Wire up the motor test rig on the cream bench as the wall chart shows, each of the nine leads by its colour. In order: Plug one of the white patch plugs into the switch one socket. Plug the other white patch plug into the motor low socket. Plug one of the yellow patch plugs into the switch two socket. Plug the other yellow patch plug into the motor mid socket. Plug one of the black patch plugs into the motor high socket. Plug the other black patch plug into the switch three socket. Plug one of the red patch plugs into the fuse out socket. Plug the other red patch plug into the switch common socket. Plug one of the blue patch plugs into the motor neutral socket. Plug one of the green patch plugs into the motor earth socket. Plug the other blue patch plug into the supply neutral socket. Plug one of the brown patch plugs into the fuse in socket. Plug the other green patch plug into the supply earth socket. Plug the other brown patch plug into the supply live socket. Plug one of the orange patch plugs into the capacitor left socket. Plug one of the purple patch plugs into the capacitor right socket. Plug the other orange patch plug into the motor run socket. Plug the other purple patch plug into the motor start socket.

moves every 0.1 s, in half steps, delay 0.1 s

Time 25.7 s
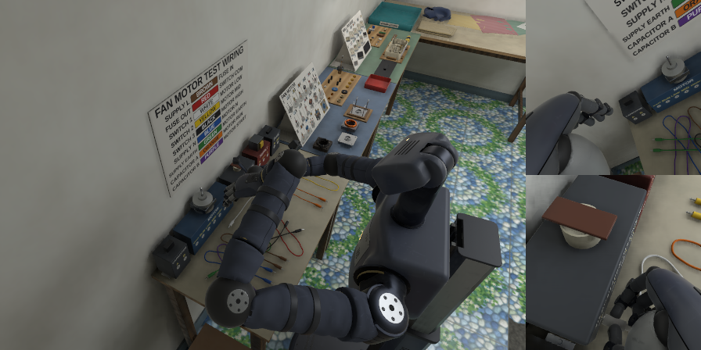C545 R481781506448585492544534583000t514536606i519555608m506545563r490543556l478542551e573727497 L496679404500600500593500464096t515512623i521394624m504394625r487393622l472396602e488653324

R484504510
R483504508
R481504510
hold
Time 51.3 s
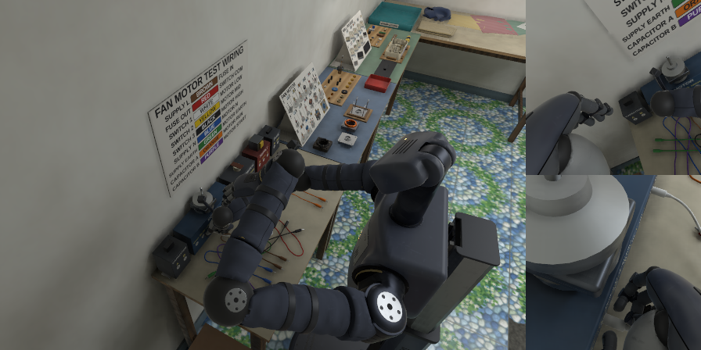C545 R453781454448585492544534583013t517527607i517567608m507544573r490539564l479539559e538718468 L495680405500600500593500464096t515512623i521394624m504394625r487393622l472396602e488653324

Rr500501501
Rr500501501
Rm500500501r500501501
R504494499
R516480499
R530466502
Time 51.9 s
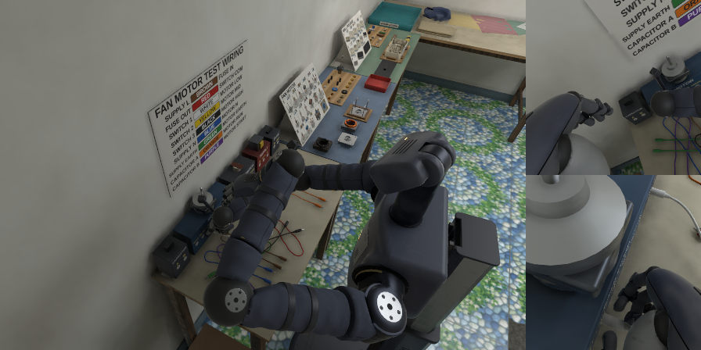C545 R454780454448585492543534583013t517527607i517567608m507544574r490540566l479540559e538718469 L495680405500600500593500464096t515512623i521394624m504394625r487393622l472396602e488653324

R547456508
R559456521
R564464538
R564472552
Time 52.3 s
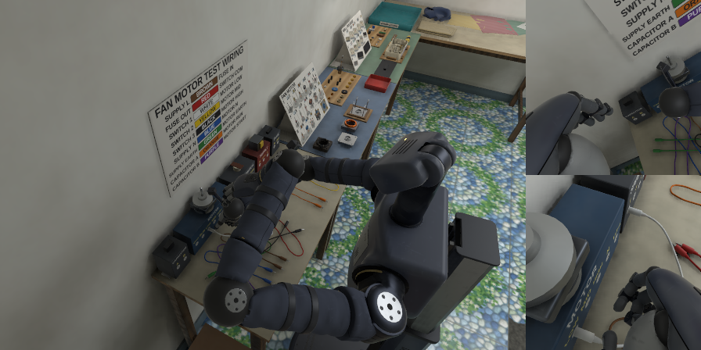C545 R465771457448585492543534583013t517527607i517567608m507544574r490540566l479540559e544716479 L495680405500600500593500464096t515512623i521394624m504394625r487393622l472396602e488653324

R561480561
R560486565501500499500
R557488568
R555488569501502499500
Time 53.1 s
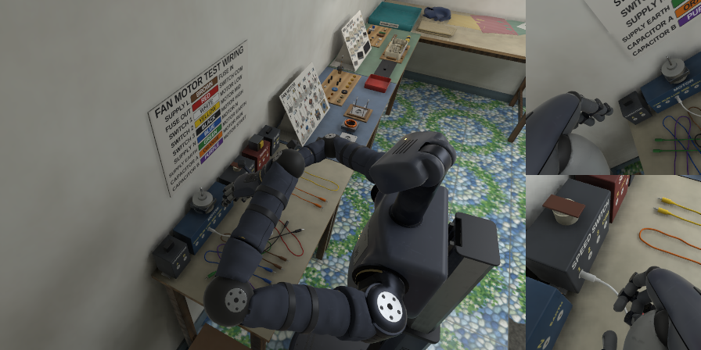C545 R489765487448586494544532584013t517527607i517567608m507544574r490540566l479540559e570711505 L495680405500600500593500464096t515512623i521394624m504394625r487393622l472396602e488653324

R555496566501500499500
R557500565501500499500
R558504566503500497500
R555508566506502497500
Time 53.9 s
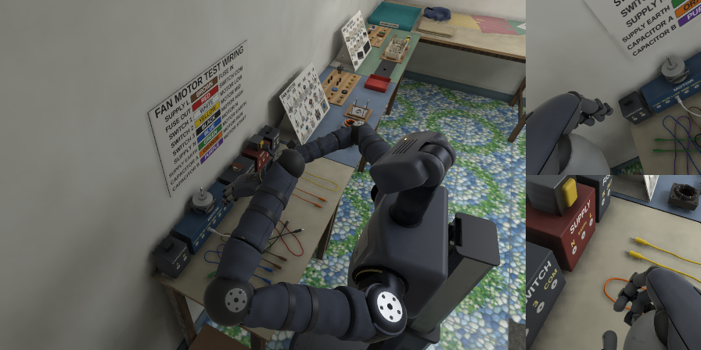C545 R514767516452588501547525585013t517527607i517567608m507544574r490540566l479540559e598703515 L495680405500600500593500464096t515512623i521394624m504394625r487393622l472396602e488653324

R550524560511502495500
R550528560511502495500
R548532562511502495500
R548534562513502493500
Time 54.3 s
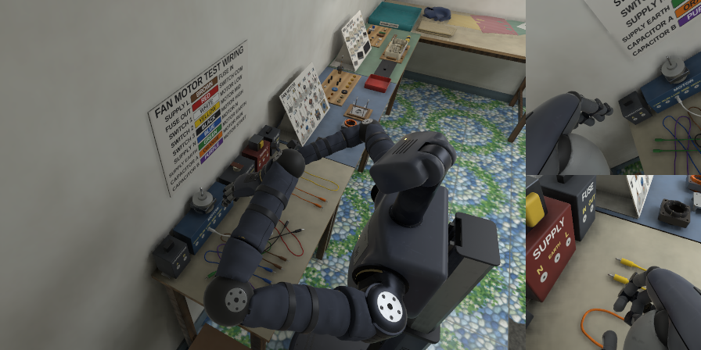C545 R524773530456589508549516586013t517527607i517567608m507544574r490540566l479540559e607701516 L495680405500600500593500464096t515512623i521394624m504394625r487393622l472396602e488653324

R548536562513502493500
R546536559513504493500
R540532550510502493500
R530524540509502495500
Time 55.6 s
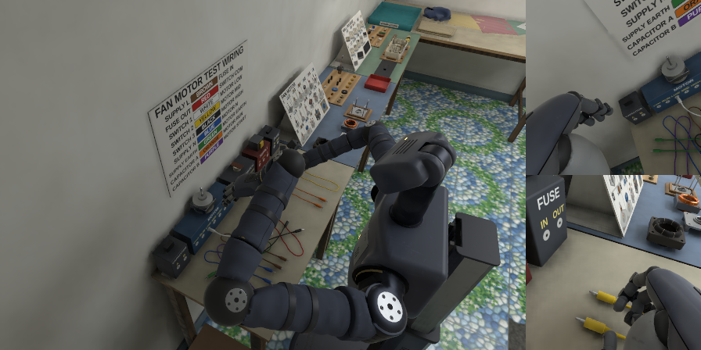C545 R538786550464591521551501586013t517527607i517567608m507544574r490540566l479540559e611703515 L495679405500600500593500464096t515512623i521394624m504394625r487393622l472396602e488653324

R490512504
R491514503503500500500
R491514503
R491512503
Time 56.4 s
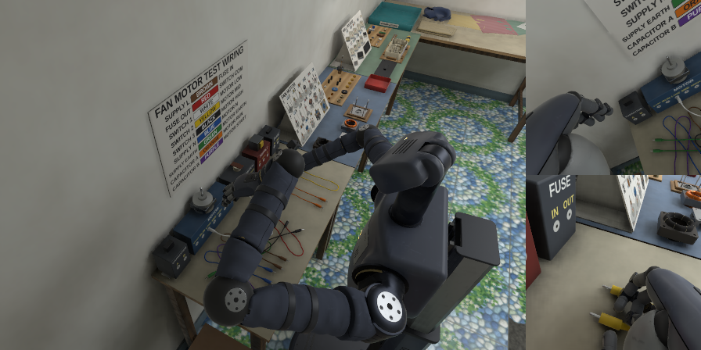C545 R534791551464590522551500586013t517527607i517567608m507544574r490540566l479540559e607706515 L495680405500600500593500464096t515512623i521394624m504394625r487393622l472396602e488653324

hold
R500502500
R501504501
R501506501
R500506500
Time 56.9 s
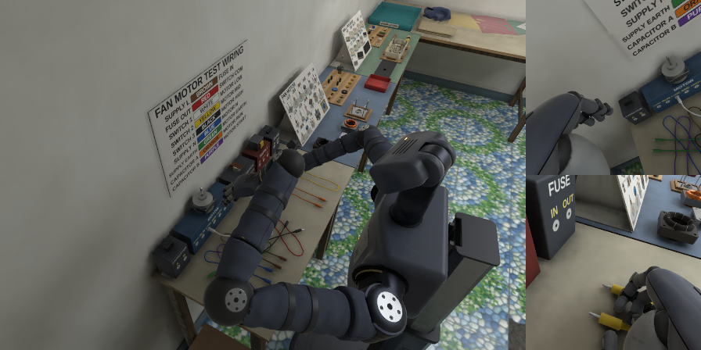C545 R534791552464590522551499586013t517527607i518567608m507544574r490540566l479540559e607707515 L495680405500600500593500464096t515512623i521394624m504394625r487393622l472396602e488653324

R501506499
R501506499
R500500500
hold
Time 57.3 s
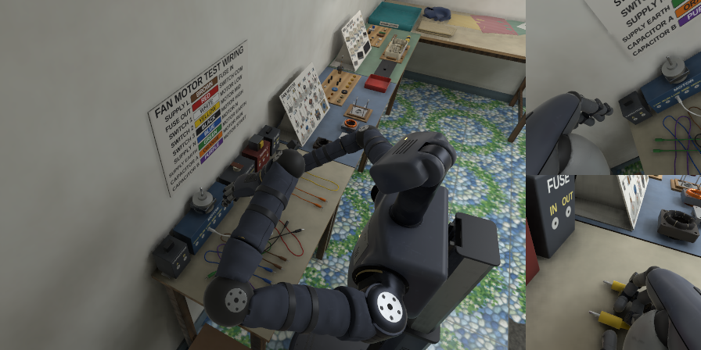C545 R534792552464590522551499586013t518527606i518567608m507544574r490540566l479540559e606707514 L495679405500600500593500464096t515512623i521394624m504394625r487393622l472396602e488653324

hold
hold
hold
hold
Rt500502500i500498500
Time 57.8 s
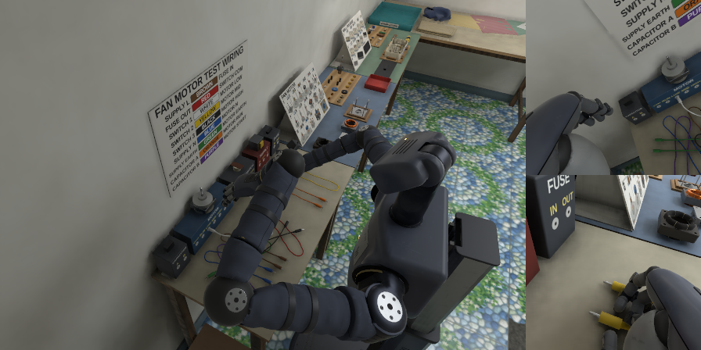C545 R534792552464590522551500586013t517527607i518567608m507544574r490540566l479540559e606707514 L495680405500600500593500464096t515512623i521394624m504394625r487393622l472396602e488653324

Rt500505500i500495500
hold
Ri501495500
Rt500502500i501495500
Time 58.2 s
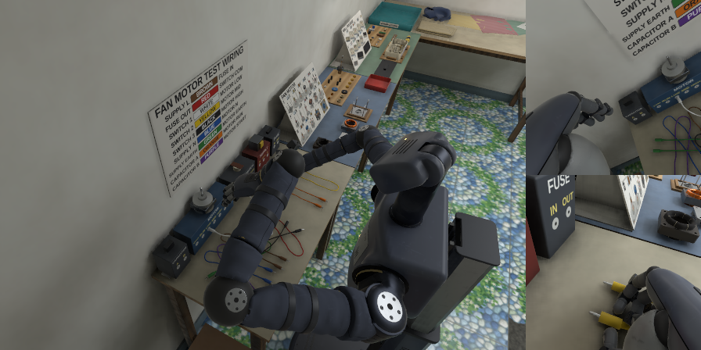C545 R534792552464590522551500586007t518531607i518563608m507544574r490540566l479540559e606707514 L495680405500600500593500464096t515512623i521394624m504394625r487393622l472396602e488653324

Ri501495500
Rt500502500i500495500
Rt500503500i500495500
Rt500500499i500499499
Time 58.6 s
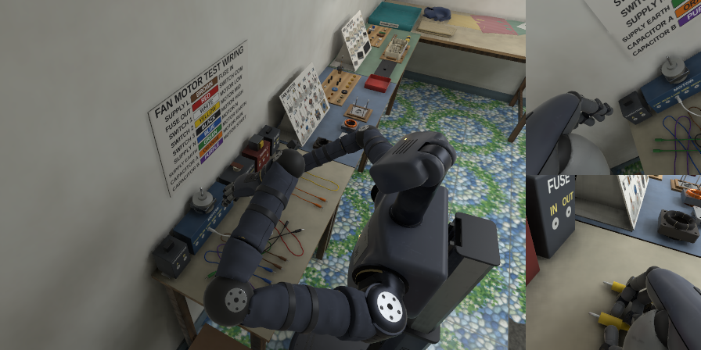C545 R534792552464590522551499586003t518533607i519557608m507544574r490540566l479540559e606707514 L495680405500600500593500464096t515512623i521394624m504394625r487393622l472396602e488653324

Rt500502498i500498498m500500498r500500499l500500499
R499502499i501497497m500500497r500500497l500500497
Rt501504498i501496498m500500497
R500502500m500500497r500500497
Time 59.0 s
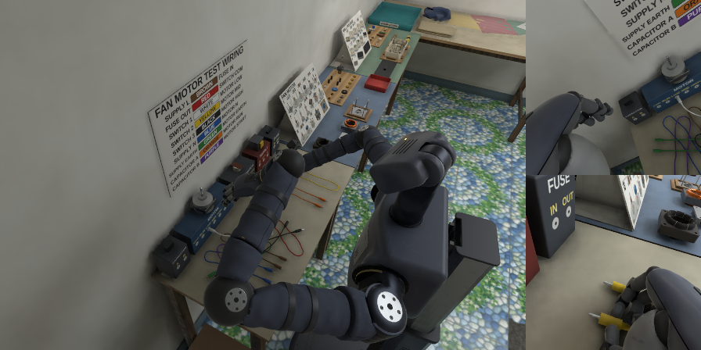C545 R534792552464590522551500586001t518534606i519556607m507544573r490540565l478540558e606707514 L495680405500600500593500464096t515512623i521394624m504394625r487393622l472396602e488653324

R500504500t500503499m500500497r500500497l501501498
Rm500500497l501501498
Rm500500497r500500497l501501498
Rm500500497l500500498
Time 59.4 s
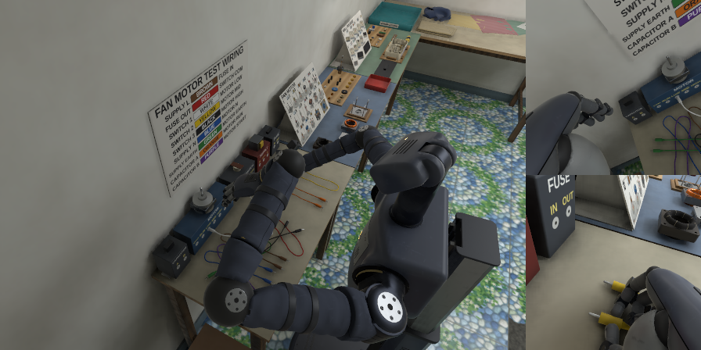C545 R534792552464590522551499586001t518534606i519556607m507544569r490540561l479540555e606707514 L495679405500600500593500464096t515512623i521394624m504394625r487393622l472396602e488653324

hold
Rm500500497r499501498l500501498
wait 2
Rt500504498i501494497r500501500
R500502500t501511495i502488494m500500501l500499501
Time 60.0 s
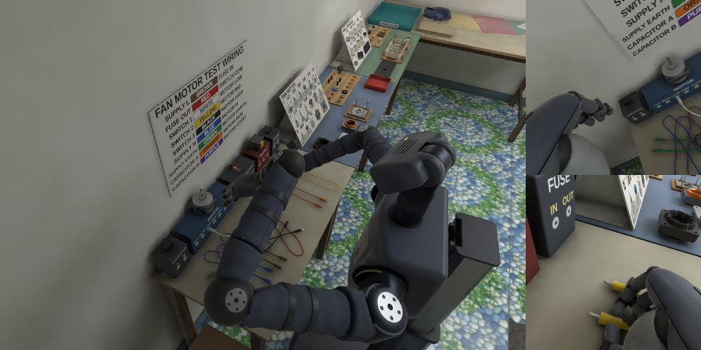C545 R534792552464590522551499586001t518534606i519556607m507544564r490541558l479542552e606707514 L495679405500600500593500464096t515512623i521394624m504394625r487393622l472396602e488653324

R500496500t502518490i504482489
R499488499t502520488i504481487m500501500r500501499l500500499
R499482499t502519489i504482488m500501498
R500480500t501515492i503485491r500501498l500501498
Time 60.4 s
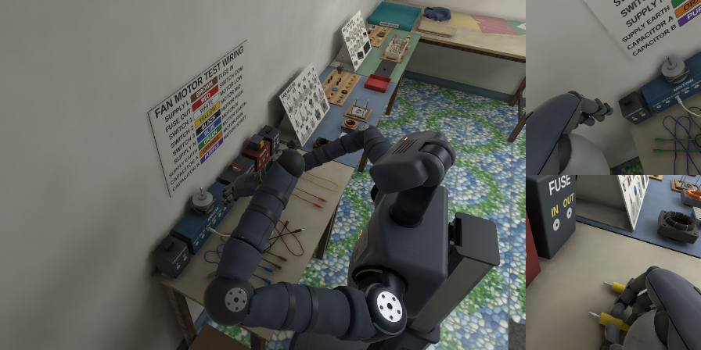C545 R534791551464591522551500586000t518535606i519555608m507544565r490542557l478541552e607707515 L495680405500600500593500464096t515512623i521394624m504394625r487393622l472396602e488653324

R501488501t500510495i502489494m500501497r500501498
Rt501510495i502490494m500500499
R500500500
hold
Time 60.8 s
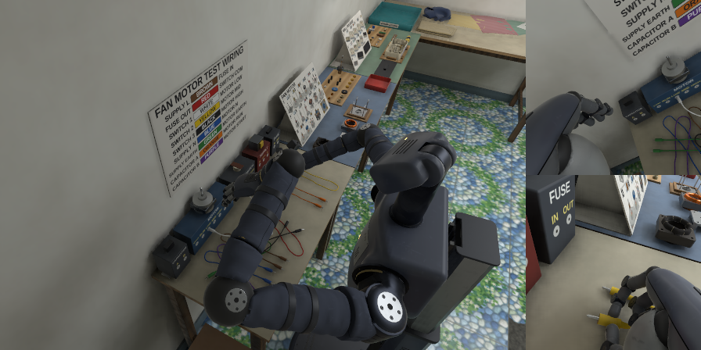C545 R534789552464590522551499586001t517535607i520555608m507545562r490543556l478542551e607706515 L495679405500600500593500464096t515512623i521394624m504394625r487393622l472396602e488653324

hold
hold
R493488493496500501500
R483474483493498504500
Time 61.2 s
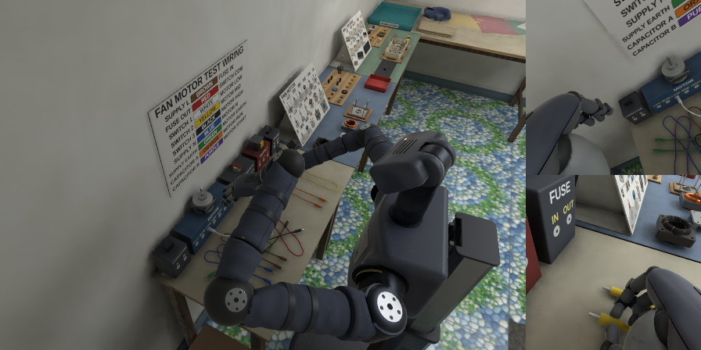C545 R534789551464591522551500586000t517535606i519555608m507545562r490543555l478542551e607705515 L495679405500600500593500464096t515512623i521394624m504394625r487393622l472396602e488653324

R474460473487498507500
R465454464484498510500
R460454461484498510500
R457462455483498508500
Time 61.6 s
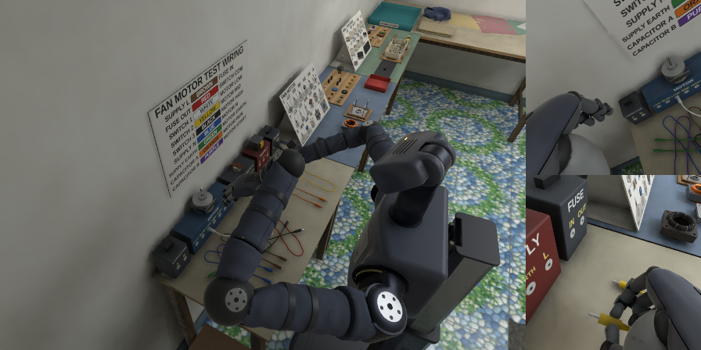C545 R528780544458590513550511586000t517535606i519555608m507545562r490543555l478542551e608703516 L495679405500600500593500464096t515512623i521394624m504394625r487393622l472396602e488653324

R451476452483498508500
R447492448484498510500
R444500448484498510500
R444502451486498508500
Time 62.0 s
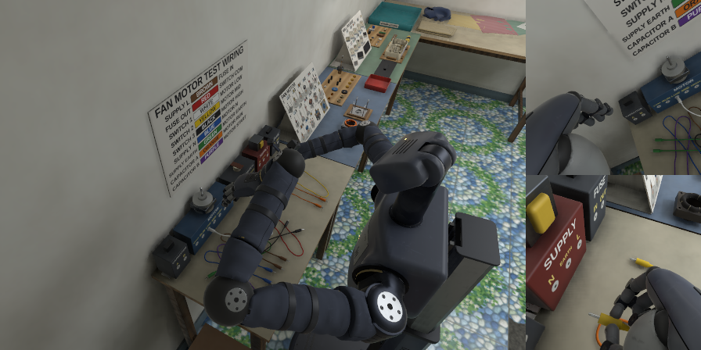C545 R517775533452588501547525584000t517535606i519555608m507545562r490543555l478542551e605703516 L495680405500600500593500464096t515512623i521394624m504394625r487393622l472396602e488653324

R444504451487498507500
R444508448487498507500
R446514449490498507500
R446516452491498505500
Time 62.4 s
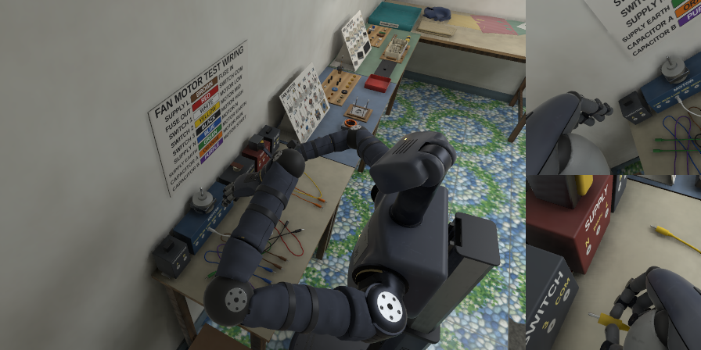C545 R504777522448585492545536582000t517535606i519555608m507545562r490543555l478542551e596707514 L495679405500600500593500464096t515512623i521394624m504394625r487393622l472396602e488653324

R453518459491498505500
R461516465493500504500
R472514474496500501500
R482510481499500501500
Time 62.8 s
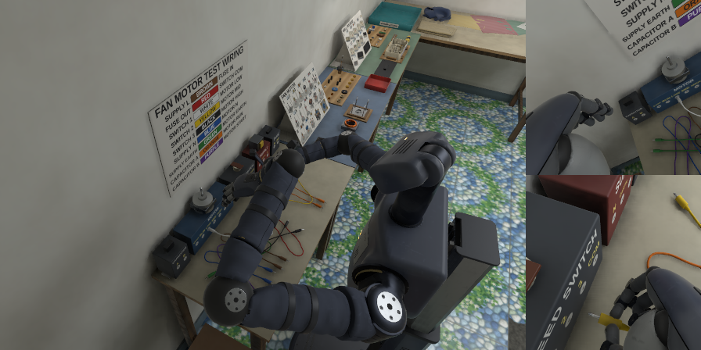C545 R494781513445582486543542580000t517535606i519555608m507545562r490543555l478542551e587712511 L495680405500600500593500464096t515512623i521394624m504394625r487393622l472396602e488653324

R492506491499500501500
hold
hold
hold
R499498501
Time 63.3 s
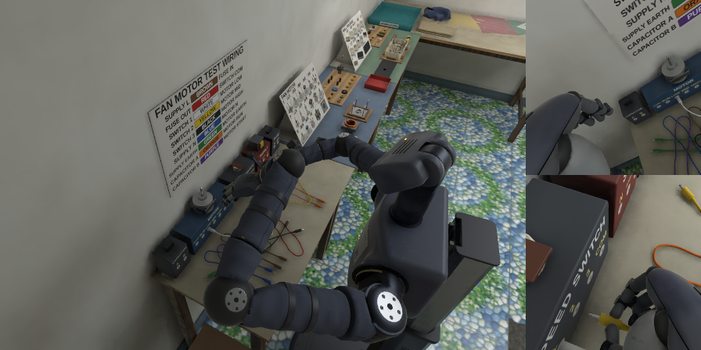C545 R493782511445582486543543580000t517535606i519555608m507545562r490543555l478542551e585713510 L495680405500600500593500464096t515512623i521394624m504394625r487393622l472396602e488653324

R497498503
R494496503
R493496504
R491498505
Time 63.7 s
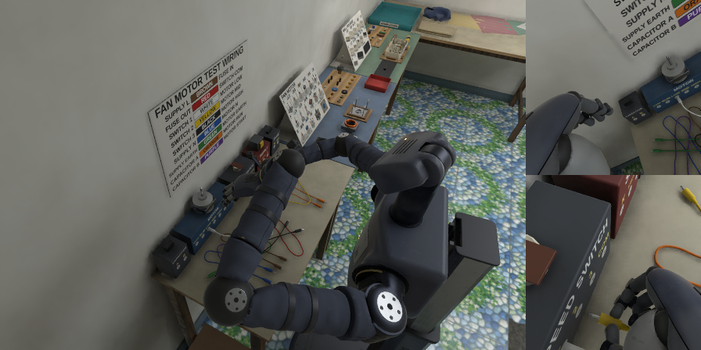C545 R492781512445582486543543580000t517535606i519555608m507545562r490543555l478542551e584713509 L495680405500600500593500464096t515512623i521394624m504394625r487393622l472396602e488653324

R493498504
R494498503
R494498503
hold
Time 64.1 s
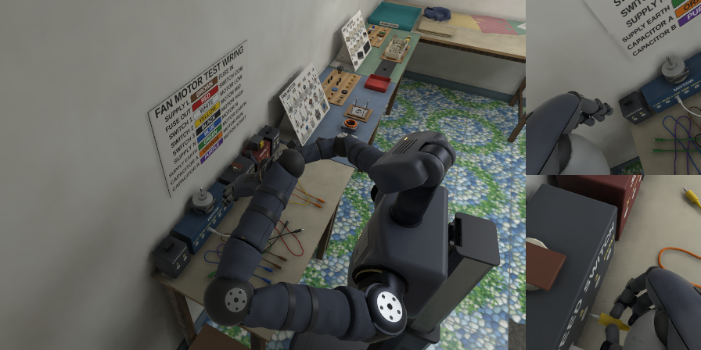C545 R490781513445582486543543580000t517535606i519555608m507545562r490543555l478542551e583713509 L495680405500600500593500464096t515512623i521394624m504394625r487393622l472396602e488653324

R496500501
R496500501
R496498501
R496498501
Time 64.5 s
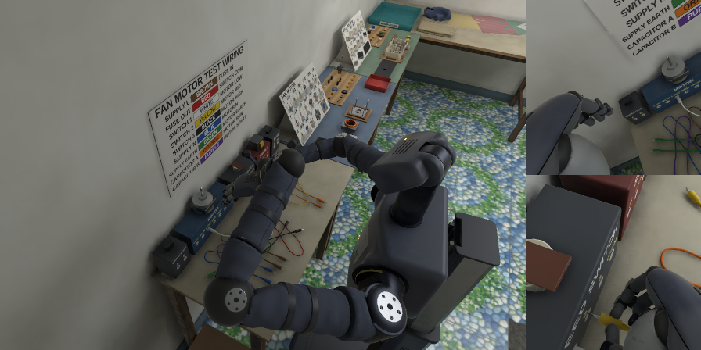C545 R489781513445582486543543580000t517535606i519555608m507545562r490543555l478542551e582713509 L495680405500600500593500464096t515512623i521394624m504394625r487393622l472396602e488653324

R494498503t502511495i502489493
Rt503513493i503487491
R500500500t503516491i503484488
R500498497
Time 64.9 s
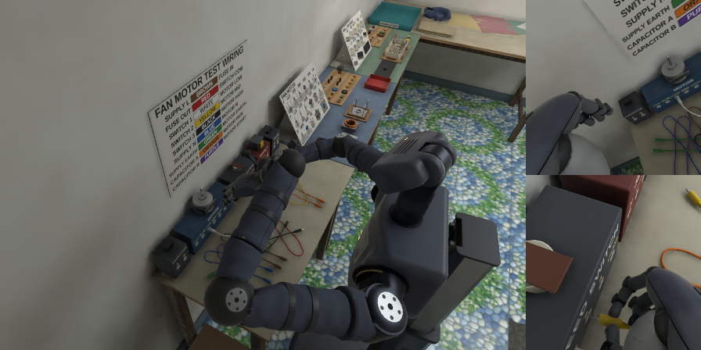C545 R489781513445582486543543580000t517535606i520555608m507545562r490543555l478542551e582713509 L495679405500600500593500463096t515512623i521394624m504394625r487393622l472396602e488653324

Ri503484489
hold
hold
hold
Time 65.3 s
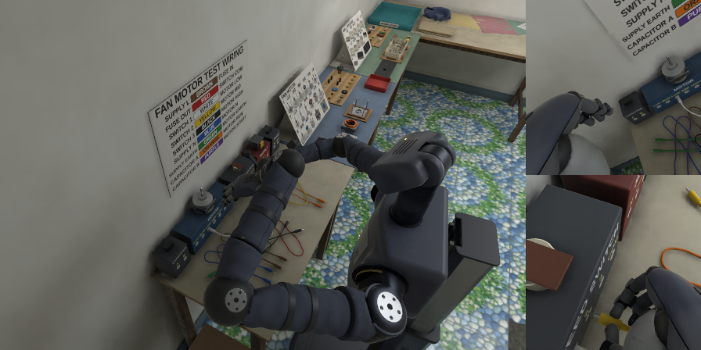C545 R489781513445582486543543580000t518535606i519555608m507545562r490543555l478542551e582713509 L495679405500600500593500464096t515512623i521394624m504394625r487393622l472396602e488653324

Rt502513494i502488492m500501499
R500502500t502510495i502490493
R499502501i502489493
Rt502511494m500500501
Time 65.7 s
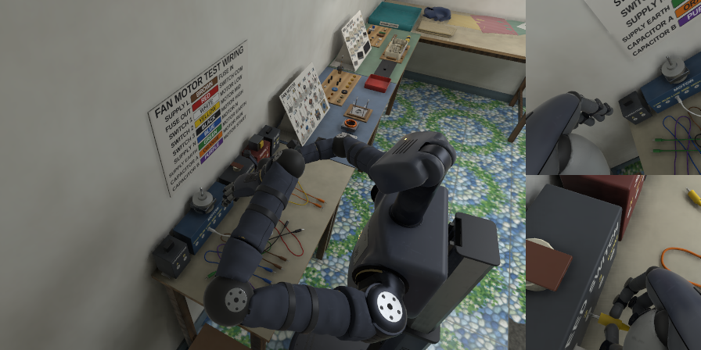C545 R489781513445582486543543580001t518535607i519555608m507546561r490543555l478542551e582713509 L495680405500600500593500464096t515512623i521394624m504394625r487393622l472396602e488653324

R497500503t501510495i502490494m500499501
R497502503
R496500504t502510495
hold
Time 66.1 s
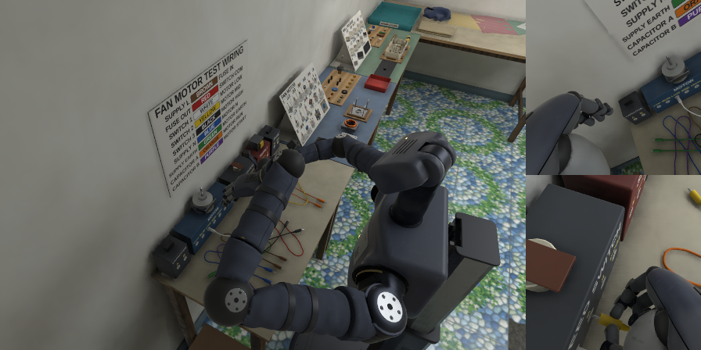C545 R489781513445582486543543580000t517534607i519555608m507545562r490543555l478542551e582713508 L495679405500600500593500464096t515512623i521394624m504394625r487393622l472396602e488653324

R494500503t503512494i503489492
R494500503t503514493i503487491
R500500500t503517491i503485490
Rt503518490i504484489
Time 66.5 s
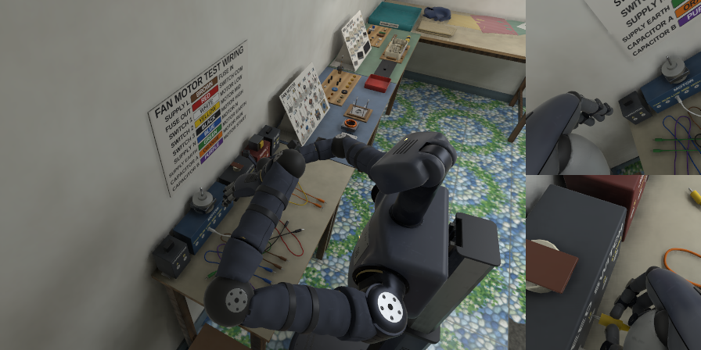C545 R488781513445582486543543580000t517534607i519555608m507545562r490543555l478542551e581713508 L495679405500600500593500464096t515512623i521394624m504394625r487393622l472396602e488653324

hold
hold
hold
hold
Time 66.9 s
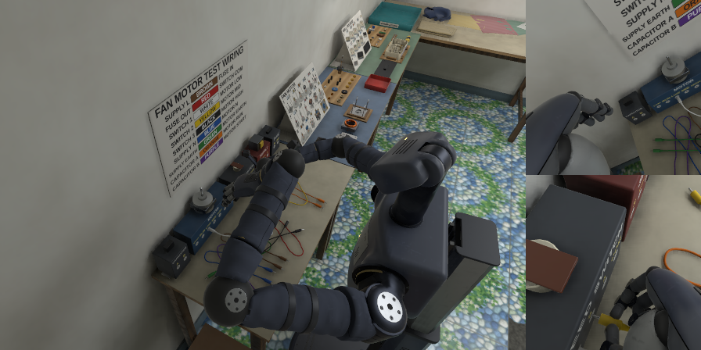C545 R488781513445582486542543580000t517535607i519555608m507545562r490543555l478542551e581713508 L495679405500600500593500464096t515512623i521394624m504394625r487393622l472396602e488653324

Rt503519488i504482487
R499500501t504521487i505481486
R497500503
R496500504
R493500504
R491500505
R491500505
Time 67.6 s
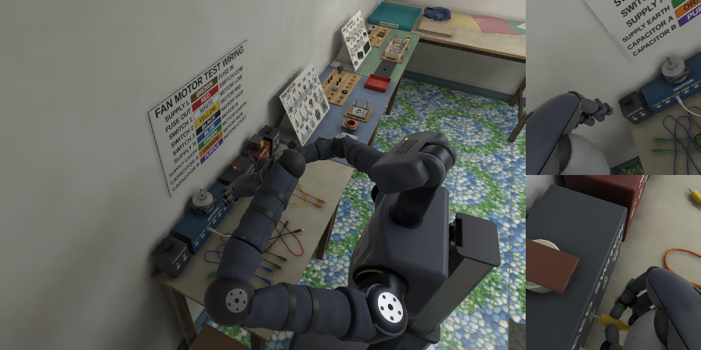C545 R488781514445582486542543580000t517535607i519555608m507545562r490543555l478542551e581714508 L495679405500600500593500464096t515512623i521394624m504394625r487393622l472396602e488653324

R491500505
R490500507
R489500508
R487500507
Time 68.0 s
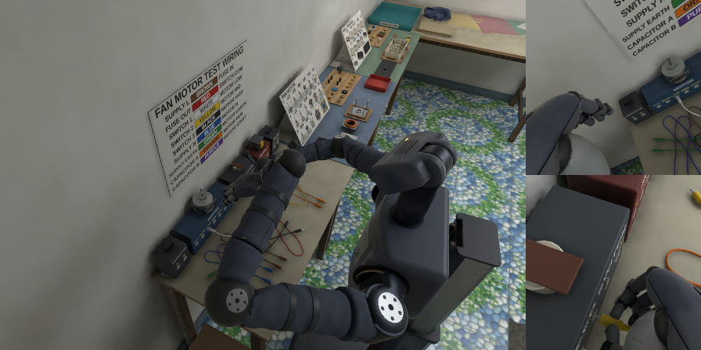C545 R488781514445582486543542580000t517535606i519555608m507545562r490543555l478542551e580714508 L495679404500600500593500463096t515512623i521394624m504394625r487393622l472396602e488653324

R486500508
R484500510
R484500510
R484502510
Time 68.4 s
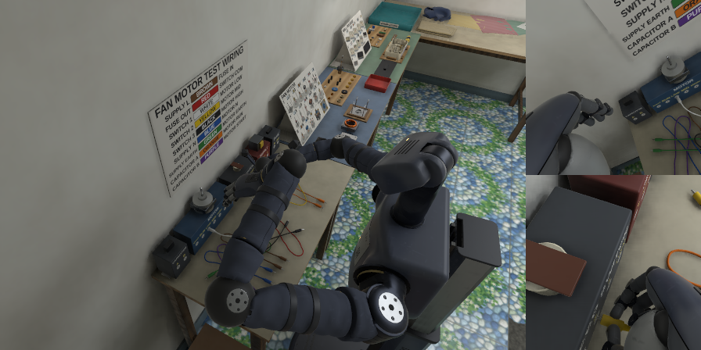C545 R487781514445582486543542580000t516535606i519555608m507545562r490543555l478542551e580714508 L496679404500600500593500463096t515512623i521394624m504394625r487393622l472396602e488653324

R481502510
R481500510t505521487
R480500511
R480500511
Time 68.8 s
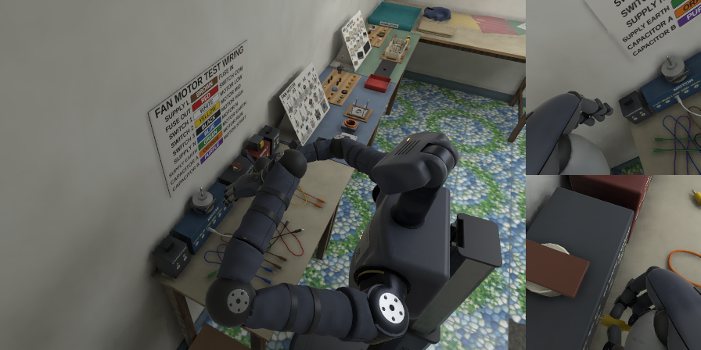C545 R486781514445582486543542580000t515535606i519555608m507545562r490543555l478542551e579714507 L496679404500600500593500463096t515512623i521394624m504394625r487393622l472396602e488653324

R480500511
R479502512
hold
hold
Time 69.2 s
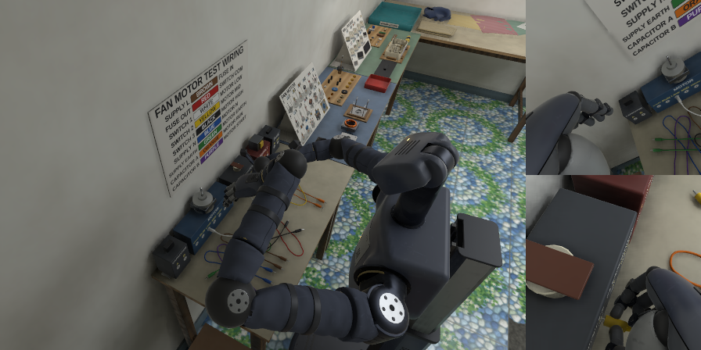C545 R486781515445582486543542580000t513535605i519555608m507545562r490543555l478542551e578714507 L496679404500600500593500463096t515512623i521394624m504394625r487393622l472396602e488653324

R494504503500500500500
hold
hold
hold
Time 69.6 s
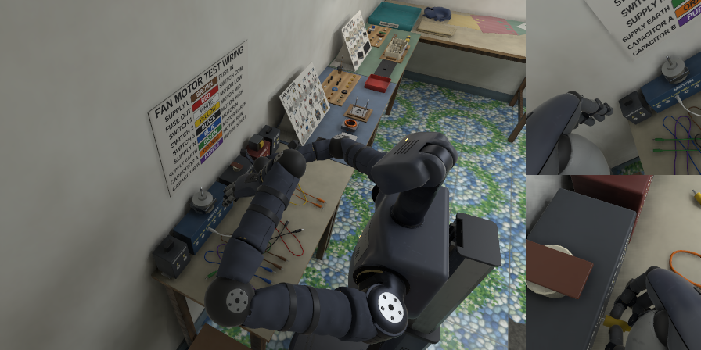C545 R486781515445582486543542580000t513535606i519555608m507545562r490543555l478542551e579714507 L495679405500600500593500464096t515512623i521394624m504394625r487393622l472396602e488653324

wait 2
R493502504
R490502504
R489502505
R487502507
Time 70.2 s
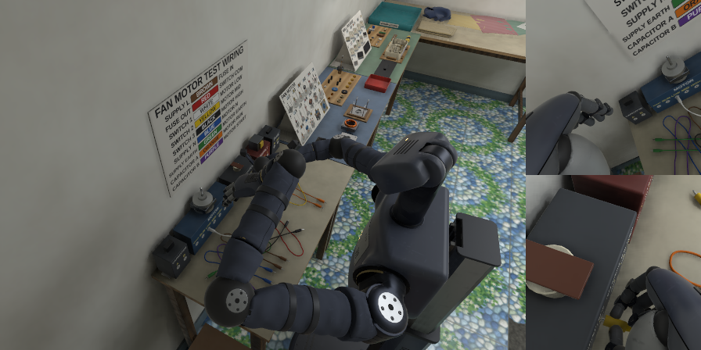C545 R486781515445583486543542580000t513535606i519555608m507545562r490543555l478542551e579714507 L495679404500600500593500464096t515512623i521394624m504394625r487393622l472396602e488653324

R486502508
R484502510
R483502511
R480502511
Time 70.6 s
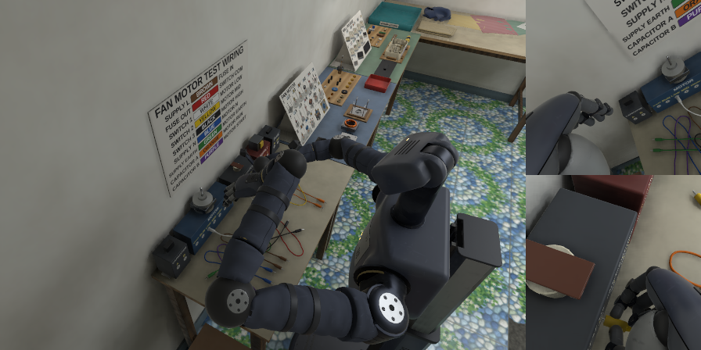C545 R486781515445583486543542580000t513535606i519555608m507545562r490543555l478542551e578714507 L496679404500600500593500463096t515512623i521394624m504394625r487393622l472396602e488653324

R480502511
R479502512500498503500
R477502514
R477502514
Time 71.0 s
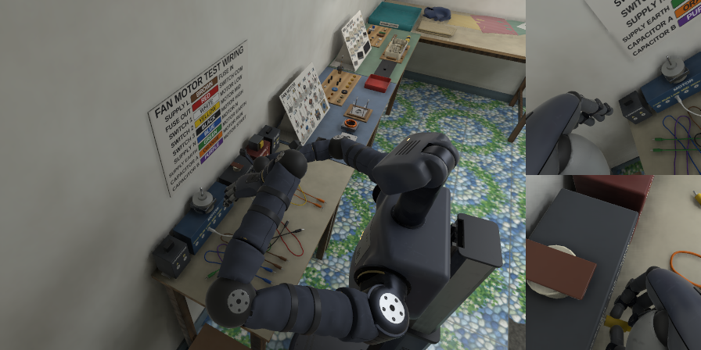C545 R485781515445582486543542580000t512535605i519555608m507545562r490543555l478542551e578714507 L496679404500600500593500463096t515512623i521394624m504394625r487393622l472396602e488653324

R476504515
hold
R477502514
hold
